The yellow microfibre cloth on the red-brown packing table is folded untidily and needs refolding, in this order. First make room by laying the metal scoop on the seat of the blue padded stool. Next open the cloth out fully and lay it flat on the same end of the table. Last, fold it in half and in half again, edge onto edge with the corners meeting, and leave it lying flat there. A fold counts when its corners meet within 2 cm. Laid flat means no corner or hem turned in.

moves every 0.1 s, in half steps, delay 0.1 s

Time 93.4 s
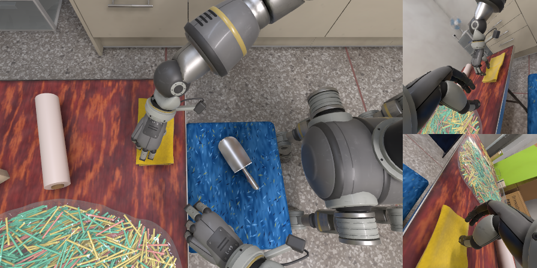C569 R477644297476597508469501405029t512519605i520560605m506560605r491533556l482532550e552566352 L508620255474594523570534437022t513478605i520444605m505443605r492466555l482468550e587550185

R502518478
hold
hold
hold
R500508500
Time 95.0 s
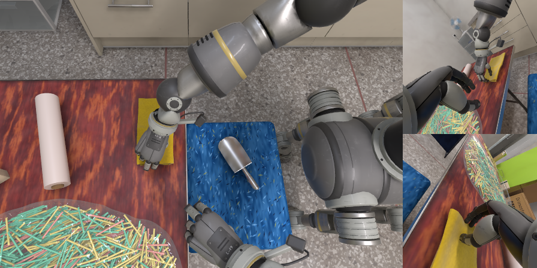C569 R478651293476597508470501405020t512523605i520556605m506556605r491533556l482532550e553565337 L508620255474594523570534437022t513478605i520444605m505443605r492466555l482468550e587550185

Rt500505500i500495500m500494500
Rt500505500i500495500m500494500
Rt500505500i500495500m500494500
Rt500506500i500494500m500494500
Rt500506500i500494500m500494500
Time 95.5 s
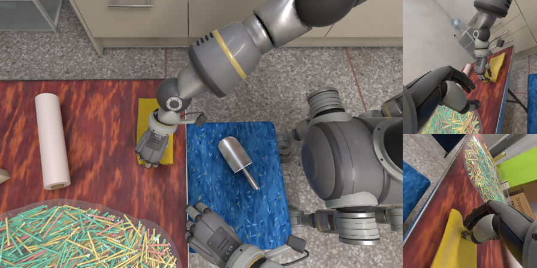C569 R478651293476597508470501405007t512529605i520549606m506547606r491533556l482532550e553565337 L508620255474594523570534437022t513478605i520444605m505443605r492466555l482468550e587550185

Rt500507499i500493499m500494499
Rt501508499i500493499m500493499
Rt501509499i500493499m499493499
Rt501504499i499493499
Rt501511497i498495498m499493497
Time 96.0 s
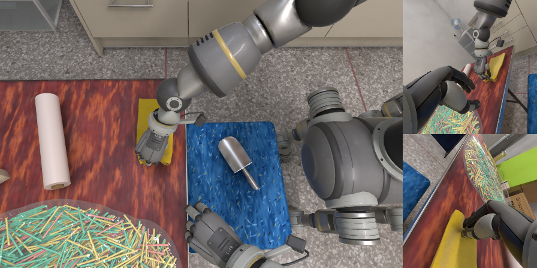C569 R478651293476597508470501405000t512531606i521543606m506543608r491533556l482532550e553565337 L508620255474594523570534437022t513478605i520444605m505443605r492466555l482468550e587550185

R500502500t501516495i497494498m499491495r500500498l500501499
Rt502521493i497493497m499490494l501500498
Rr500500497
Rl501500498
Rr500500498l501500498
Rr500500498l500500498
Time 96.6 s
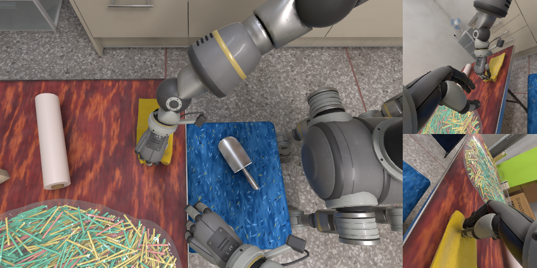C569 R478651293476597508470501405000t512531606i521542605m507542607r491533553l483533547e553565336 L508620255474594523570534437022t513478605i520444605m505443605r492466555l482468550e587550185

R500498502r500500498l500500498
R499488512498500500500r500500498l500500498
R498476522494500501500r500500498
R499468530492500501500r500501498l500501498
R501468532492498499500r500501498e502500574
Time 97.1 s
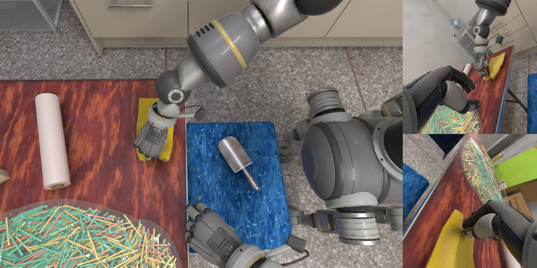C569 R477647296476597506470498405000t512532606i521542605m507542607r492533550l482533545e553567345 L508620255475594523570534437022t513478605i520444605m505443605r492466555l482468550e587550185

R501470538490500499500e502498568
R500472544488500499500r500501499l500501499
R500472548490500499500r500501499
R500476544490500499500
R498486526r500501499l500501500
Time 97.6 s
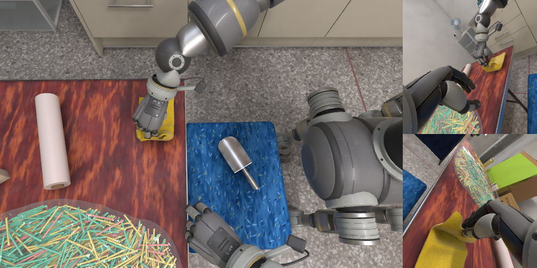C569 R477639308477597497470490405000t512532606i521542605m507542607r492535548l482534543e554567363 L508620255474594523570534437022t513478605i520444605m505443605r492466555l482468550e587550185

R499496510
hold
Rr500501499
R500502504498498502500
R500510526495494506500
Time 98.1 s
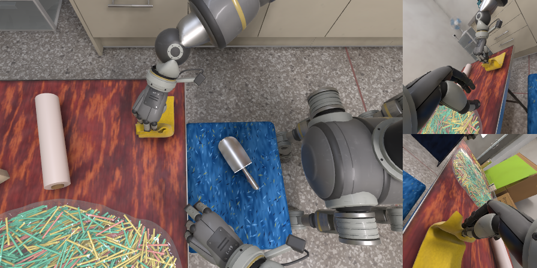C569 R477638310477597495470488405000t512532606i521542605m507542607r492536547l482535543e555567366 L508620255474594523570534437022t513478605i520444605m505443605r492466555l482468550e587550185

R498520552491488509500
R497524560491486511500
R499524554491486511500
R498524548493488509500
R497524540495492506500
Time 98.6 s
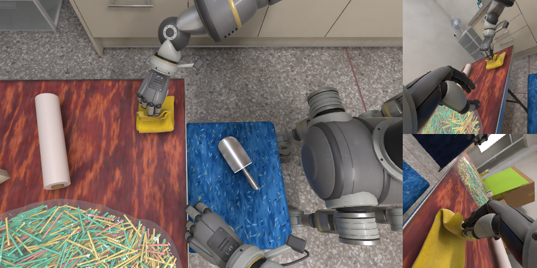C569 R476643323470594484482478404000t512532606i521542605m507542607r492536547l482535543e558570366 L508620255474594523570534437022t513478605i520444605m505443605r492466555l482468550e587550185

R500514522496496504500
hold
hold
hold
Rt502519494m497491495
Rt501511496i499498499m498497497r500499501l500500501
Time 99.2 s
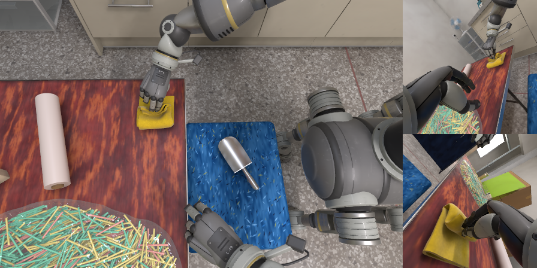C569 R476646327468593481485475404000t512532606i521542606m507542607r492536547l482535543e555568361 L508620255474594523570534437022t513478605i520444605m505443605r492466555l482468550e587550185

Rt501496499i500509500m500511499r500498505l500499502
Rt500484500i499514500m501520501r500497506l501498506
Rt501482500i500516500m500516501r500499505l500499504
Rt500485499i499512499m499512500
Rt500494499i499506499r500500502l500500501
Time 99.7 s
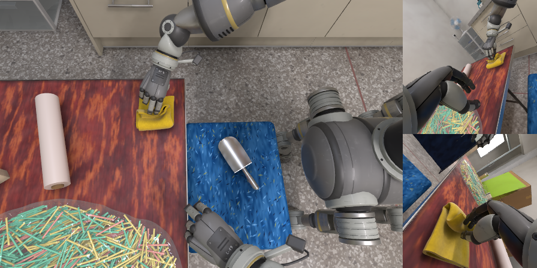C569 R476646327468593481485475404019t512524605i521555606m506555606r492533552l482533547e555568361 L508620255474594523570534437022t513478605i520444605m505443605r492466555l482468550e587550185

Rr500500503l501499502
hold
hold
R500500502l500500501
R499490508
R499478516
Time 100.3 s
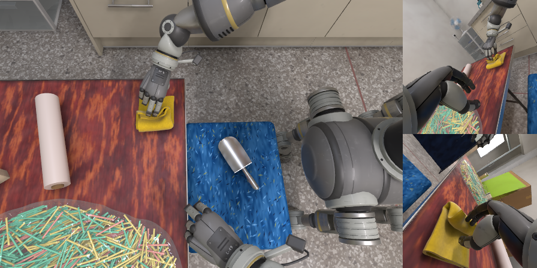C569 R476646327468593481485475404031t513518604i520561605m505560605r492534556l482533550e555568361 L508620255474594523570534437022t513478605i520444605m505443605r492466555l482468550e587550185

R502472518499502494500
R501470514497502486500
R501468510492504481500
R503466512492508475500
R503466512492508473500
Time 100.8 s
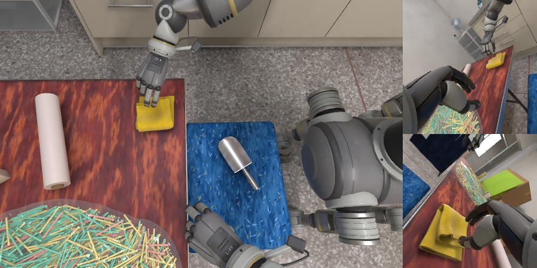C569 R476639331476595479481474405031t513518604i520561605m505561605r492534556l482533550e557567370 L508620255474594523570534437022t513478605i520444605m505443605r492466555l482468550e587550185

R503468510492506475500
R502480504495504482500
hold
hold
hold
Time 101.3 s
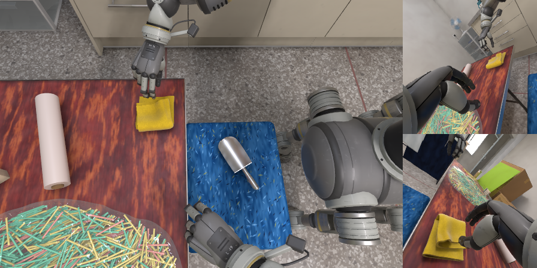C569 R478632333493597475471474408031t513518604i520561605m505561605r492534556l482533550e555564372 L508620255474594523570534437022t513478605i520444605m505443605r492466555l482468550e587550185

hold
R494504497502516498500
R489510491506532496500e516508525
R491514491507536493500
R491512491505536494500
R489512491505536494500
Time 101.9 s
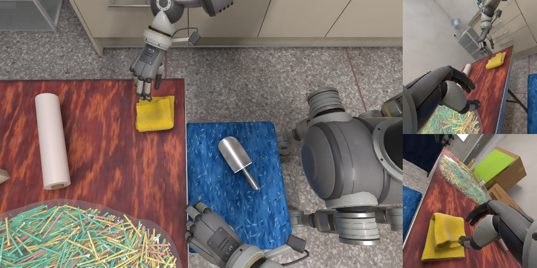C569 R476634331492598480454478414031t513518604i520561605m505561605r492534556l482533550e557565375 L508620255474594523570534437022t513478605i520444605m505443605r492466555l482468550e587550185

R487512491505536494500t500501500
R487512491505536494500t500503499m500498499r500500499
R489512493505536494500t501508499i500497500m500496499r500500498l500500498
R489512493505536494500t500500501i500501500m501500500r499500500l501500500
R489512491505536494500t500503500i500499500m500499500r499500500l500500499
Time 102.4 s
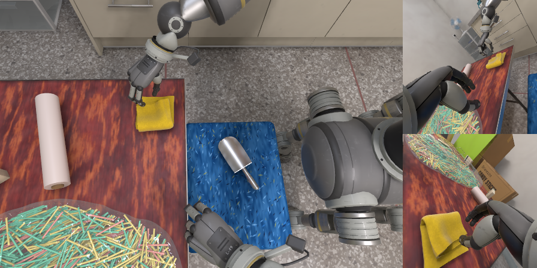C569 R473638329492599488427486434027t513520604i520561605m505559605r492534555l482533550e557565377 L508620255474594523570534437022t513478605i520444605m505443605r492466555l482468550e587550185

R487512489505538494500t500496501i500501501m500502501r500500501l500500501
R489512491505538494500
R489512491505538494500t500497500
R487514493505536494500i500499500
R489516493505532494500
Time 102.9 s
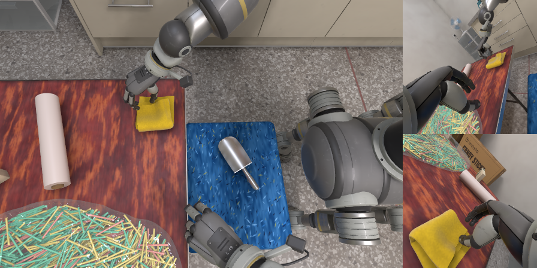C569 R470641327496600496408494462029t513519605i520561606m505560605r492534555l482533550e555565371 L508620255474594522570534437022t513478605i520444605m505443605r492466555l482468550e587550185

R491516493505528494500
R494518495504518496500
R496522498502508500500
R498526500
R500524500
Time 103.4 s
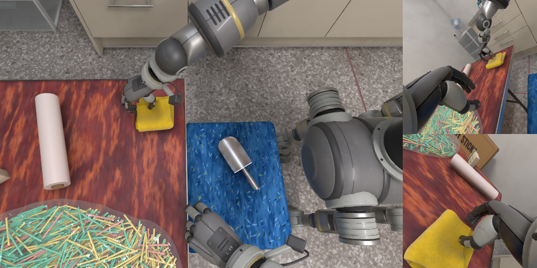C569 R468646325500600500402500482029t513518604i520560606m505560605r492534555l482533550e554567361 L508620255474594523570534437022t513478605i520444605m505443605r492466555l482468550e587550185

R500514498500500500500
hold
R500500500
Rt500501500i500497500m500498500
Rt500505500i500494500m500495500
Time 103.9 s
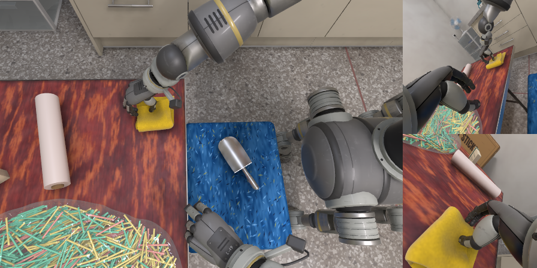C569 R468649325500600500402500483029t513518604i520560606m505560605r492534555l482533550e554567357 L508620255474594523570534437022t513478605i520444605m505443605r492466555l482468550e587550185

Ri500494500m500495500
Ri500494500m500495500
Rt500504500i500493500m500494500
Rt500504500i500493500m500494500
Rt500504500i500493499m500494499
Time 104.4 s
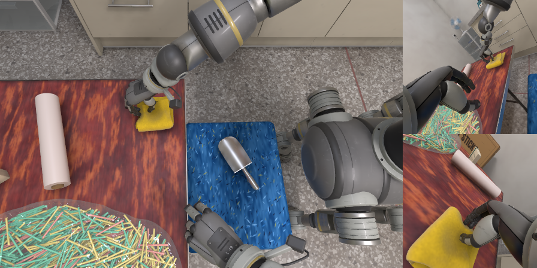C569 R468649325500600500402500483017t513523605i520551606m505552606r492534555l482533550e554568357 L508620255474594523570534437022t513478605i520444605m505443605r492466555l482468550e587550185

Rt500505500i500492499m500494499
Rt500505500i500493499m500494500
Rt500506500i500494500
Rt500507500i500494499m500495500
Rt500509499i499494498m500493499
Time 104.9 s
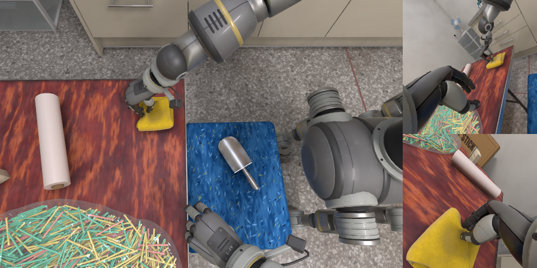C569 R468649325500600500402500483007t513526605i521544606m505546606r492534555l482533550e554567357 L508620255474594523570534437022t513478605i520444605m505443605r492466555l482468550e587550185

Rt500505499m500493499
Rt500508498i499497499m500497498
Rt501513497i498495499m499495497r500500499l500500499
Rt501518495i497493498m499494496r500500497l500500498
Rt501519494i497492497m499492496l501500498
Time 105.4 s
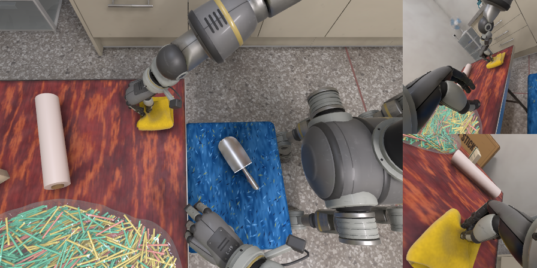C569 R468649325500600500402500483003t512527606i521541605m505544606r492534555l482533550e554567357 L508620255474594523570534437022t513478605i520444605m505443605r492466555l482468550e587550185

R500496504l501500498
R501488506r500500498l501501498
R499486508r500500498
R499486508t502518494r500500498l500500498
Rr500500498l500500498
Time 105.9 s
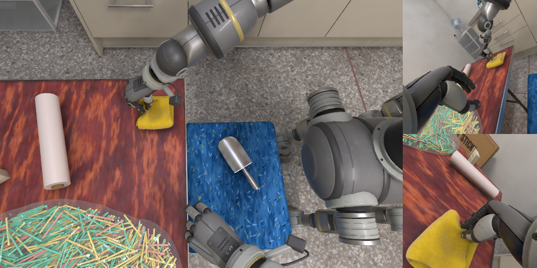C569 R468647327500600500402500483002t512528606i521541605m505544606r492534551l483534547e554567360 L508620255474594523570534437022t513478605i520444605m505443605r492466555l482468550e587550185

Rr500500498
R500500500r500500498l500500498
Rr500501498
Rl500501498
hold
Rr499501499
hold
Rl500501500
Rr500501499
R502500506500504500500
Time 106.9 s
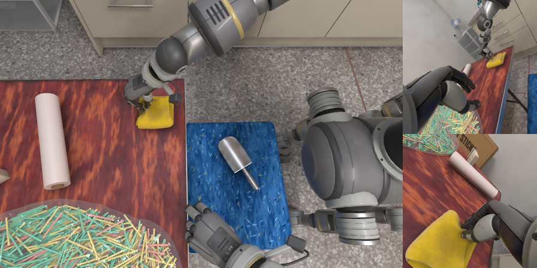C569 R468646327500600500402500483002t512528606i521541605m505544606r491535547l482535543e555567361 L508620255474594523570534437022t513478605i520444605m505443605r492466555l482468550e587550185

R505502518500512500500
R506504526500516500500
R504504524500514500500
R504506520500510500500
R503512514500506500500
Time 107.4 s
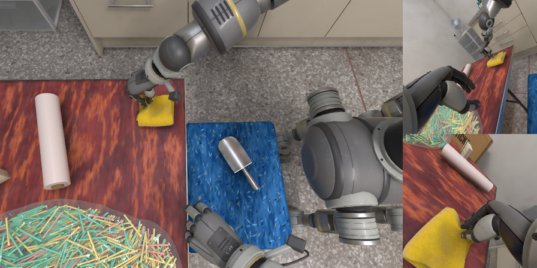C569 R469647332500600500400500492002t511528606i520540605m505544606r492536547l482535543e556569364 L508620255474594523570534437022t513478605i520444605m505443605r492466555l482468550e587550185

R503512508
hold
hold
hold
R500502500
hold
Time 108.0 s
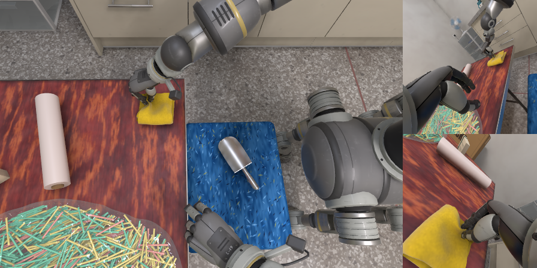C569 R469648334500600500400500495001t511528606i520540605m505544606r492536547l482535543e557569364 L508620255474594523570534437022t513478605i520444605m505443605r492466555l482468550e587550185

hold
Rt502517495i498494498m500493496
Rt502508497i499502500m500500498r500499503l501499502
Rt501497499i501512501m500510499r500498507l501497504
Rt501492499i500518501m499514499r500499505l501498506
Rt501490499i500517500m499513499
Ri499512499m500508500r500500502l500500503
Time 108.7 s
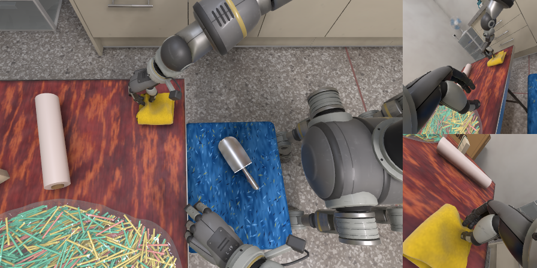C569 R469649334500600500400500495016t512525605i521552606m505554605r492534552l482533547e557569364 L508620255474594523570534437022t513478605i520444605m505443605r492466555l482468550e587550185

Rt500496500i499504499m500502500
Rt500499500l500500501
R500494500i500499500r500500502e497494508
R500482500t500501500
R500466502
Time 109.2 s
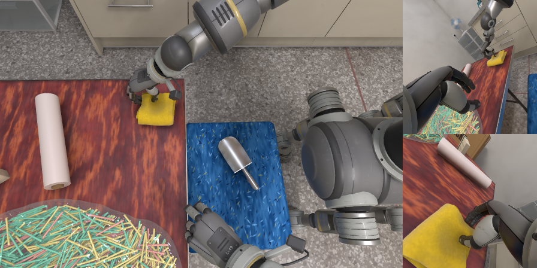C569 R469648334500600500400500495027t513519604i520559605m505559605r492534555l482533550e557569364 L508620255474594523570534437022t513478605i520444605m505443605r492466555l482468550e587550185

R504452504
R509448513500496502500
R518452525499484508500
R527458534497476512500
R531462538497470512500
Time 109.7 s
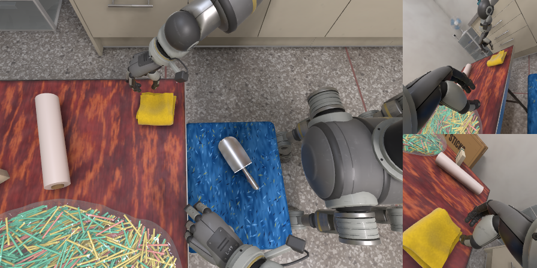C569 R472635338495600499401495487026t513520604i520558605m505559605r492534555l482533550e560567378 L508620255474594523570534437022t513478605i520444605m505443605r492466555l482468550e587550185

R531464538497468514500
R533466539495468514500
R529472534495474512500e523464564
R514484519499486506500
hold
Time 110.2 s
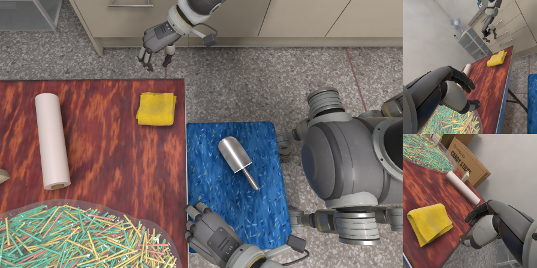C569 R479626347484598494409483462026t513520604i520558605m505559605r492534555l482533550e568560399 L508620255474594522570534437022t513478605i520444605m505443605r492466555l482468550e587550185

hold
R500500500
R510492505498502500500t500497500i500503500m500503500
R534474519498504500500t500493500i500507500m500507500
R555458533500506500500t500490500i500510500m500510500
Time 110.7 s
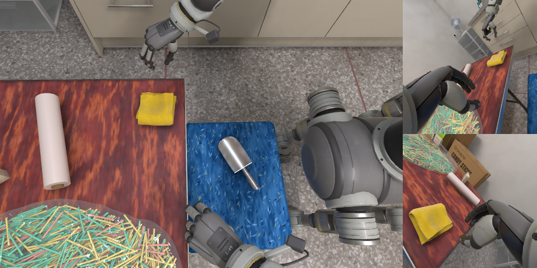C569 R481625348484598493409482463029t512519604i520560605m505560605r492534555l482533550e569558401 L508620255475594523570534437022t513478605i520444605m505443605r492466555l482468550e587550185

R563452537500508500500t500489500i500511500m500511500
R563452537500508500500t500488500i500511500m500511500
R563454537500508500500t500488500i500511500m500511500
R553460530498506500500t500488500i500511500m500512500
R527478516t500488500i500511500m500512500
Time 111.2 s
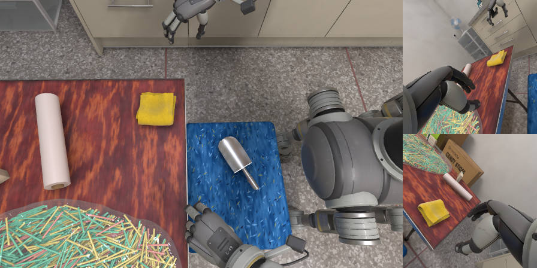C569 R498612358483598494407482469062t512502604i520577605m505577605r492534555l482533550e584551416 L508620255474594523570534437022t513478605i520444605m505443605r492466555l482468550e587550185

R506496503500502498500t500489499i500511499m500511500
hold
R500500500500500500500
hold
hold
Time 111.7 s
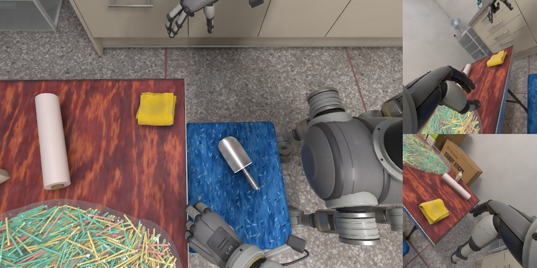C569 R500610360483598494406482470081t512490603i520589604m505589605r492534555l482533550e587549419 L508620255474594523570534437022t513478605i520444605m505443605r492466555l482468550e587550185

hold
hold
hold
hold
hold
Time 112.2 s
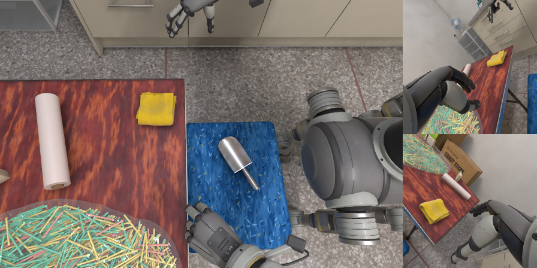C569 R500610360483598494406482470081t512490603i520589604m505589605r492534555l482533550e587549419 L508620255474594523570534437022t513478605i520444605m505443605r492466555l482468550e587550185

hold
hold
hold
hold
hold
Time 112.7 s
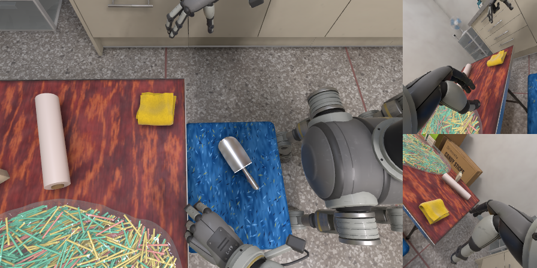C569 R500610360483598494406482470081t512490603i520589604m505589605r492534555l482533550e587549419 L508620255474594523570534437022t513478605i520444605m505443605r492466555l482468550e587550185

done
